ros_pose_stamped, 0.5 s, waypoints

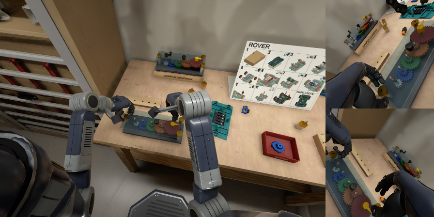R 440 47 164, 0 0 -100, 91 42 0, 29, tips 15 25 124, 24 69 125, 6 69 125, -10 40 66, -22 39 60. L 436 257 86, 0 0 -100, -90 43 0, 30, tips 15 -24 124, 24 -69 126, 6 -69 126, -10 -41 66, -21 -39 59. Base. Head 12 55. Camera 103 17 684, 56 12 -82, 21 -98 0
right_pose: {position: {x: 0.4398, y: 0.0474, z: 0.1640}, orientation: {x: -0.538, y: -0.843, z: 0.001, w: 0.000}}
right_gripper: {position: 0.0293}
right_thumb: {thumb_x: 0.0153, thumb_y: 0.0247, thumb_z: 0.1241}
right_index: {index_x: 0.0235, index_y: 0.0690, index_z: 0.1248}
right_middle: {middle_x: 0.0058, middle_y: 0.0690, middle_z: 0.1248}
right_ring: {ring_x: -0.0096, ring_y: 0.0405, ring_z: 0.0661}
right_little: {little_x: -0.0216, little_y: 0.0388, little_z: 0.0595}
left_pose: {position: {x: 0.4364, y: 0.2575, z: 0.0860}, orientation: {x: 0.533, y: -0.846, z: 0.000, w: 0.000}}
left_gripper: {position: 0.0300}
left_thumb: {thumb_x: 0.0151, thumb_y: -0.0241, thumb_z: 0.1243}
left_index: {index_x: 0.0241, index_y: -0.0687, index_z: 0.1256}
left_middle: {middle_x: 0.0060, middle_y: -0.0694, middle_z: 0.1256}
left_ring: {ring_x: -0.0101, ring_y: -0.0408, ring_z: 0.0658}
left_little: {little_x: -0.0213, little_y: -0.0390, little_z: 0.0593}
base: {forward: 0.0000, left: 0.0000, turn_left: 0.000}
head: {pan: 0.209, tilt: 0.961}

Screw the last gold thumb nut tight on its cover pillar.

right_pose: {position: {x: 0.4398, y: 0.0473, z: 0.1640}, orientation: {x: -0.538, y: -0.843, z: 0.000, w: 0.000}}
right_thumb: {thumb_x: 0.0155, thumb_y: 0.0239, thumb_z: 0.1241}
right_index: {index_x: 0.0235, index_y: 0.0691, index_z: 0.1248}
right_middle: {middle_x: 0.0058, middle_y: 0.0691, middle_z: 0.1248}
right_ring: {ring_x: -0.0096, ring_y: 0.0405, ring_z: 0.0662}
right_little: {little_x: -0.0215, little_y: 0.0388, little_z: 0.0596}
left_pose: {position: {x: 0.4356, y: 0.2571, z: 0.0874}, orientation: {x: 0.850, y: -0.527, z: 0.000, w: 0.000}}
left_gripper: {position: 0.0291}
left_thumb: {thumb_x: 0.0157, thumb_y: -0.0242, thumb_z: 0.1245}
left_index: {index_x: 0.0240, index_y: -0.0687, index_z: 0.1257}
left_ring: {ring_x: -0.0102, ring_y: -0.0400, ring_z: 0.0660}
left_little: {little_x: -0.0211, little_y: -0.0390, little_z: 0.0594}
base: {forward: 0.0005, left: 0.0004, turn_left: 0.000}
head: {pan: 0.208, tilt: 0.959}
